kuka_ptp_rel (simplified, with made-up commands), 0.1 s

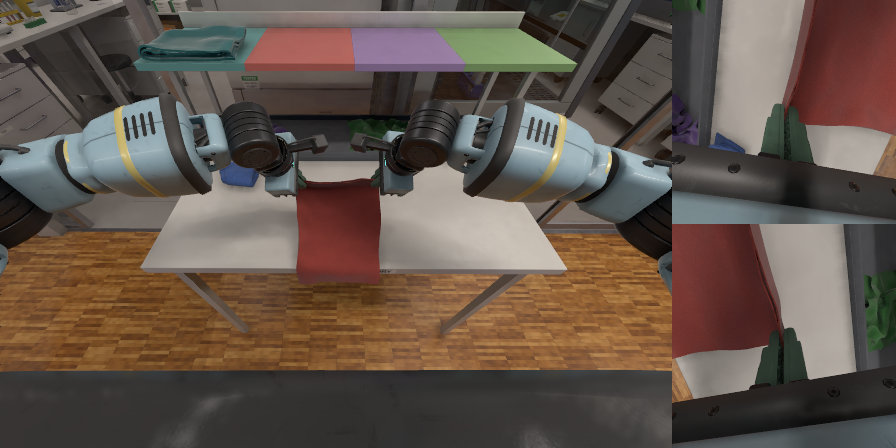R joints 105 33 -84 101 61 -71 -22, 592 -94 974, 49 20 -85, 87 0 50, 3. L joints 109 31 -90 100 63 -68 -20, 592 81 971, 48 -21 -85, -87 1 -50, 3. Torso joints 439. Base. Head 0 52. Camera 171 0 1344, 62 0 -78, 0 -100 0

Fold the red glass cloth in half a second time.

R: PTP_REL {A1 -0.29, A2 -0.79, A3 0.07, A4 -2.55, A5 0.25, A6 0.92, A7 -1.63}
R: GRIP(1.9)
L: PTP_REL {A1 -0.44, A2 -0.74, A3 0.01, A4 -2.08, A5 -0.35, A6 0.96, A7 -1.14}
L: GRIP(0.0)
